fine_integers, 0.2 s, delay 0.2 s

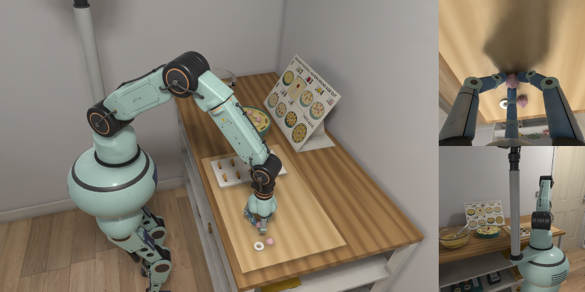R 412 -374 33, 0 0 -100, 75 -66 0, 22, tips 0 -18 146, 17 10 146, -17 10 146. Base. Camera 104 -980 921, 21 74 -63, 96 -27 0
41195,-37355,3277,28613,12869,-32,2195,0,-1821,14608,1705,960,14602,-1656,961,14623,0,0,0

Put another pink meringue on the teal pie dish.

41950,-33193,8227,28610,12867,-28,743,0,-1571,14511,1297,689,14426,-1284,764,14466,-6,-20,-1
